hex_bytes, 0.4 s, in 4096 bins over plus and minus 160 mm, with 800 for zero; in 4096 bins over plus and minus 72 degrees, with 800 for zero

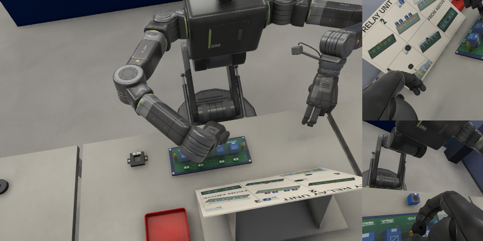R 28 837 435, 0 100 0, 48 -1 88, 20, tips 15 29 124, 23 63 125, 6 64 125, -10 42 56, -22 42 51. L 348 801 523, -1 100 0, 29 1 96, 67, tips 15 -6 124, 24 -88 125, 7 -88 126, -10 -40 66, -21 -39 60. Base. Camera 923, -7 84 53, 100 8 0

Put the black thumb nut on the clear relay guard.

80B7D48777FF80080EF248008008008008008008008008008008008008008008008008008008008008004C1800800800800800800800800800800800800800800800800800800
